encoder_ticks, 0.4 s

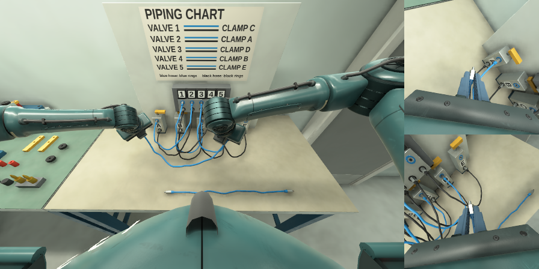R joints 99 22 -104 115 66 -97 127, 452 -100 212, 46 -31 -83, -57 -82 -1, 11. L joints 95 51 -113 111 46 -71 118, 536 267 158, 56 23 -80, 62 -75 23, 11. Torso joints 486. Base. Head 0 45. Camera 111 0 567, 71 0 -71, 0 -100 0
3175,2299,861,3352,2799,945,3499,11,3125,2623,766,3309,2576,1246,3387,11,486,0,0,2048,2048,2561

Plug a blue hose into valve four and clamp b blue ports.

3204,2298,892,3275,2794,1031,3288,0,3109,2605,776,3245,2575,1443,3259,0,487,0,0,2048,2048,2559
